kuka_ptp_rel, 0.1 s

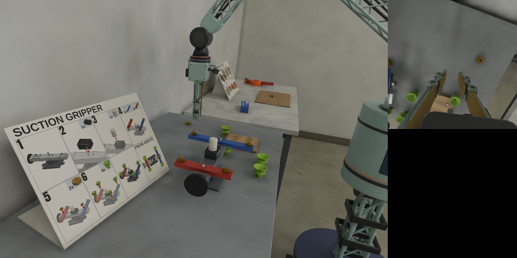R joints 87 50 95 1 37 -8, 81 -827 109, 1 2 -100, -98 -17 -1, 41. Torso joints 240. Base. Camera 1178 -485 500, -88 -28 -38, -33 94 6

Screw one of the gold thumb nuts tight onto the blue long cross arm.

PTP_REL {A1 1.40, A2 0.93, A3 -1.85, A4 0.36, A5 0.49, A6 -2.62}
